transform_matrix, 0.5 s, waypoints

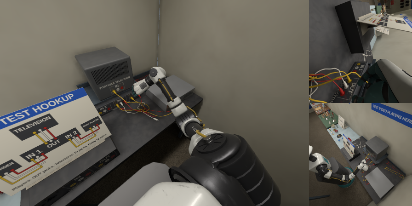R 566 -298 181, 60 8 -80, -13 99 0, 11, tips 14 28 125, 15 65 125, 6 43 74, -10 40 66, -21 39 60. Base. Head -38 45. Camera 68 -55 668, 53 -43 -73, -62 -79 1
matrix: -0.791 -0.128 0.599 0.566 -0.102 0.992 0.077 -0.298 -0.604 0.000 -0.797 0.181; gripper: 0.011; thumb: 0.014 0.028 0.125; index: 0.015 0.065 0.125; middle: 0.006 0.043 0.074; ring: -0.010 0.040 0.066; little: -0.021 0.039 0.060
base: 0.000 0.000 0.000
head: -0.667 0.790

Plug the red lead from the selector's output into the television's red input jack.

matrix: -0.818 -0.264 0.511 0.461 -0.222 0.964 0.144 -0.335 -0.531 0.005 -0.847 0.117; thumb: 0.015 0.029 0.124; middle: 0.006 0.044 0.074
